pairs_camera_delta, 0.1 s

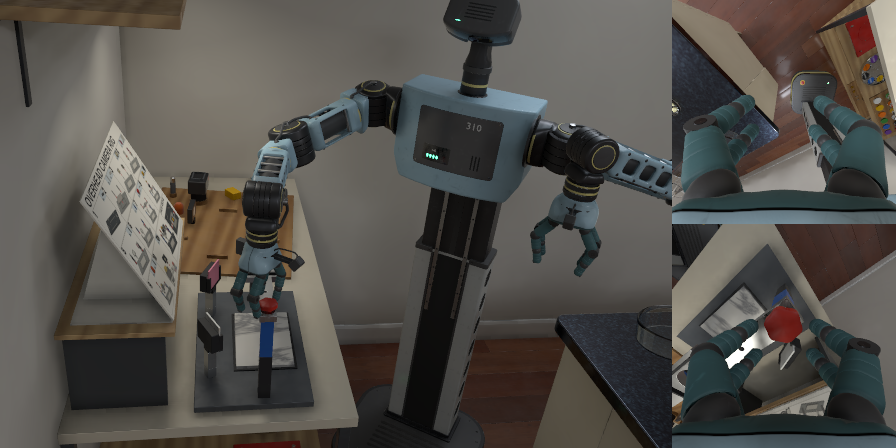R -152 149 1262, -9 88 46, -45 38 -81, 52, tips 19 -34 131, 19 34 131, -19 34 131, -19 -34 131. L 425 66 1214, -9 88 46, -89 -28 37, 60, tips 19 38 131, 19 -38 131, -19 -37 131, -19 38 131. Base. Camera 978, 9 -88 -46

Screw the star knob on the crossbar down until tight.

R: position x=+2 y=+1 z=-1 rotation rx=+0.0 ry=+0.1 rz=+0.0 grip=-3 thumb thumb_x=+0 thumb_y=+4 thumb_z=-1 index index_x=+0 index_y=-5 index_z=-1 middle middle_x=+0 middle_y=-6 middle_z=+0 ring ring_x=+0 ring_y=+5 ring_z=-1 | L: rotation rx=+0.0 ry=+0.0 rz=+0.0 grip=+1 thumb thumb_x=+0 thumb_y=+0 thumb_z=+0 index index_x=+0 index_y=+1 index_z=+0 middle middle_x=+0 middle_y=+0 middle_z=+0 ring ring_x=+0 ring_y=+0 ring_z=+0 | base forward=+0 left=+0 turn_left=+0.0
